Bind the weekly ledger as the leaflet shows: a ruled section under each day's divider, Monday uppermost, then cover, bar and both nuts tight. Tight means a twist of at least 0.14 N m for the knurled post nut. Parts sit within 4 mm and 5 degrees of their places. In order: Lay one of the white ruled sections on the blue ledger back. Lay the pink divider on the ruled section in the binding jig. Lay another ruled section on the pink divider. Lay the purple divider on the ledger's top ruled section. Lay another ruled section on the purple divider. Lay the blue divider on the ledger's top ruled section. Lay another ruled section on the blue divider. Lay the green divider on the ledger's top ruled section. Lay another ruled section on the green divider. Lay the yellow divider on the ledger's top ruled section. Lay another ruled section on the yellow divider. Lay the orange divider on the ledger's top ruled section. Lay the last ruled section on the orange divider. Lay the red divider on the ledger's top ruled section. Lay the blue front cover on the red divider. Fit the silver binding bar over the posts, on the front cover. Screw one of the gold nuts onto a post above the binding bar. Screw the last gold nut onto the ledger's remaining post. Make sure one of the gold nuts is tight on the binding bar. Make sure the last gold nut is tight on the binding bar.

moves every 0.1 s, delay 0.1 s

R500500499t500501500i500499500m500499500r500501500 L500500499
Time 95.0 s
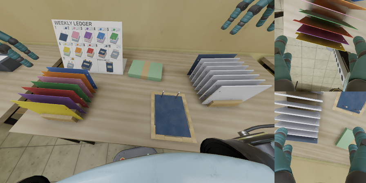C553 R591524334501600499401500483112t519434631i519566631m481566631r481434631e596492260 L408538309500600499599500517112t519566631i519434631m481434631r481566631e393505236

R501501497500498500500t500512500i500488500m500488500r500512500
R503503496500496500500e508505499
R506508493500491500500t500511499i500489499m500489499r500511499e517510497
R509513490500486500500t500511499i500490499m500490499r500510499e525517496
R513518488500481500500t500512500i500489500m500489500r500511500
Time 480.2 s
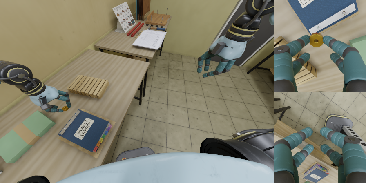C553 R576561323500600500533500406012t518479631i519508631m481508631r481479631e624532268 L410602305503600502422503437020t518511633i519475634m481472631r481528631e393506241

L500527499
L500527499
L500522499
L500516499
hold
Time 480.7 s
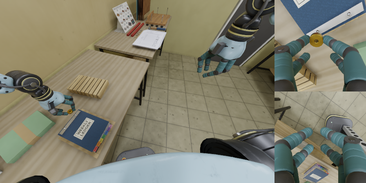C553 R576561323500600500533500406012t518479631i519508631m481508631r481479631e624532268 L410612305503600501422503437020t518511633i519475634m481472631r481528631e393508247

L500504499
hold
hold
hold
L500501499
L501503499
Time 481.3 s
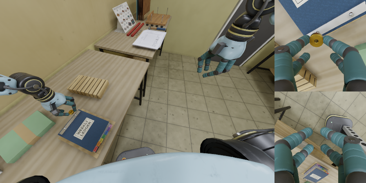C553 R576561323500600500533500406012t518479631i519508631m481508631r481479631e624532268 L410613305503600502422503437020t518511633i519475634m481472631r481528631e393509248

L501506499
L500508499
L500510499
L500511499
L500510499
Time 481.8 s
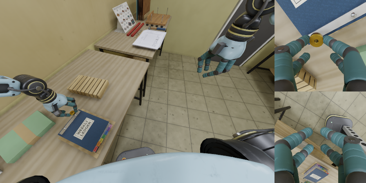C553 R576561323500600500533500406012t518479631i519508631m481508631r481479631e624532268 L410616305503600502422503437020t518511633i519475634m481472631r481528631e393510250

L500508499
hold
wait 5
L500500499
L500501499
L500502499
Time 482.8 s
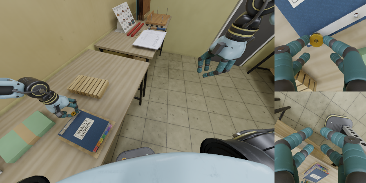C553 R576561323500600500533500406012t518479631i519508631m481508631r481479631e624532268 L411619305503600502422503437020t518511633i519475634m481472631r481528631e393511251

L500502499
L500502499
hold
L500502499
hold
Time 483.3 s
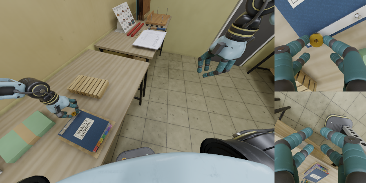C553 R576561323500600500533500406012t518479631i519508631m481508631r481479631e624532268 L411619305503600502422503437020t518511633i519475634m481472631r481528631e393511252

hold
hold
Le496504498
L499500499
L499499499e493507495
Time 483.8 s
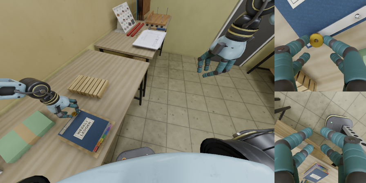C553 R576561323500600500533500406012t518479631i519508631m481508631r481479631e623532268 L411620305503600502422503437020t519511633i519475634m481472631r481528631e392512252

L499498499
hold
L499498499
hold
L499499500
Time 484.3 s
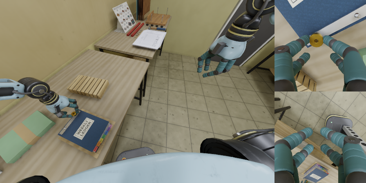C553 R576561323500600500533500406012t518479631i519508631m481508631r481479631e624532268 L410619305503600502422503437020t518511633i519475634m481472631r481528631e391513250

hold
hold
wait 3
L501500499
L501501499
L501502499
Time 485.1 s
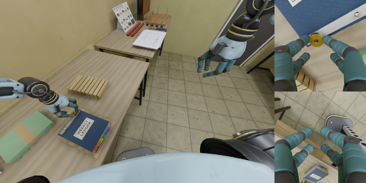C553 R576561323500600500533500406012t518479631i519508631m481508631r481479631e624532268 L410619305503600502422503437020t518511633i519475634m481472631r481528631e391513251

L500502498
L500501498
hold
hold
hold
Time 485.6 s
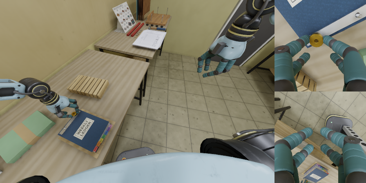C553 R576561323500600500533500406012t518479631i519508631m481508631r481479631e624532268 L410620305503600502422503437020t518511633i519475634m481472631r481528631e391513251

hold
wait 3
L500500499500504500500
L500500500500509500500
L501500501500515500500
L501500502501520500500e494509499
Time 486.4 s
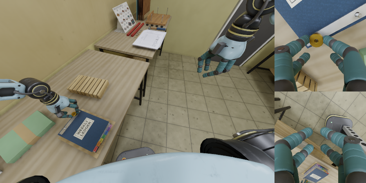C553 R576561323500600500533500406012t518479631i519508631m481508631r481479631e624532268 L410620305503600501419503441020t518511633i519475634m481472631r481528631e391514251

L502500502501524500500
L502500501501525500500
L503499501500526500500
L503499501500526500500
L504499501500526500500
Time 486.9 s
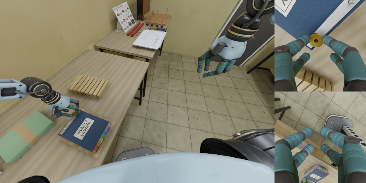C553 R576561323500600500533500406012t518479631i519508631m481508631r481479631e624532268 L411620306503600501405503470020t518511633i519475634m481472631r481528631e389516251

L503500501500526500500
L503500501500525500500
L503500501500525500500
L504500501500525500500
L504500500500526500500
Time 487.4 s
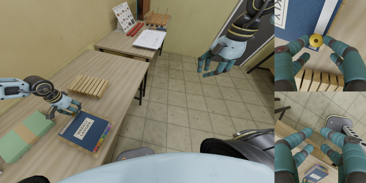C553 R576561323500600500533500406012t518479631i519508631m481508631r481479631e624532268 L412620307503600499400503505020t518511633i519475634m481472631r481528631e388518252

L504500499500526500500
L504500499500526500500
L504500499500526500500
L504500498500526500500
L504500498500526500500
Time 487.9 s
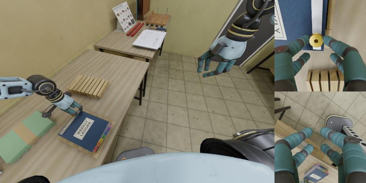C553 R576561323500600500533500406012t518479631i519508631m481508631r481479631e624532268 L414620307503600498408503540020t518511633i519475634m481472631r481528631e388519252

L503500498500526500500
L503500498500526500500
L503500498500525499500
L503499498500521499500
L502499498501517500500
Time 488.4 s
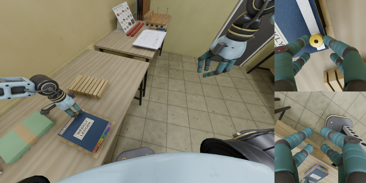C553 R576561323500600500533500406012t518479631i519508631m481508631r481479631e623532268 L415620307502600497428504569020t518511633i519475634m481472631r481528631e387521253

L501499498501511500500
hold
hold
hold
hold
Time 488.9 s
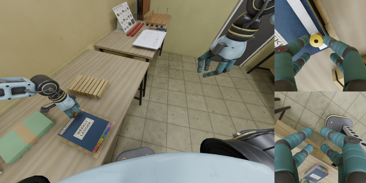C553 R576561323500600500533500406012t518479631i519508631m481508631r481479631e624532268 L416620307502600498437503578020t518511633i519475634m481472631r481528631e387521253

L499499499500504500500
L500499498500509500500
L501499498500515500500
L502500497500520500500
L503500496500524500500
L503500496500526500500e498504500
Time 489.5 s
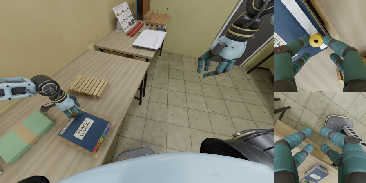C553 R576561323500600500533500406012t518479631i519508631m481508631r481479631e623532268 L416620306502600497450503587020t518511633i519475634m481472631r481528631e387521253

L503500495500526500500
L503500495500526500500
L502500494500526500500
L502500494500526500500
L502500495500526500500
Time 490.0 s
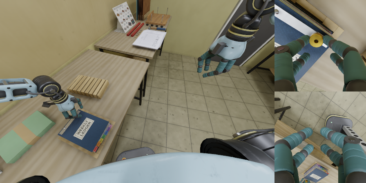C553 R576561323500600500533500406012t518479631i519508631m481508631r481479631e624532268 L417621305501600497484503599020t518511633i519475634m481472631r481528631e386522252

L502501495500526500500
L502501495500526500500
L501501494500526500500
L501501494500526500500
L500501494501526500500
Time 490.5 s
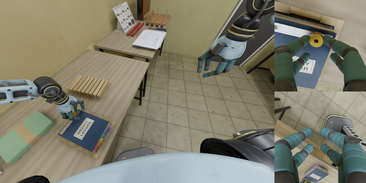C553 R576561323500600500533500406012t518479631i519508631m481508631r481479631e624532268 L418621304499600497520504598020t519511633i519475634m481472631r481528631e386523252

L500501494501525500500
L500501494500525500500
L499501494500525500500
L499501494500526500500
L499501494500526499500e495506494
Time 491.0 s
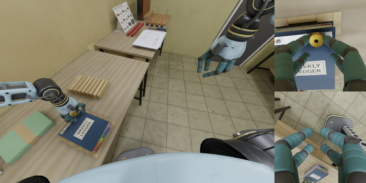C553 R576561323500600500533500406012t518479631i519508631m481508631r481479631e624532268 L418621302498600498553503585020t519511633i519475634m481472631r481528631e385523250

L499501494500525499500
L499501495500522500500
L499501496500517500500
L499501497500511500500
hold
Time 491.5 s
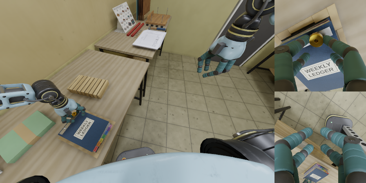C553 R576561323500600500533500406012t518479631i519508631m481508631r481479631e624532268 L418621301497600499576503565020t519511633i519475634m481472631r481528631e384525248

hold
hold
hold
L500500498500503500500
L499501497500508500500
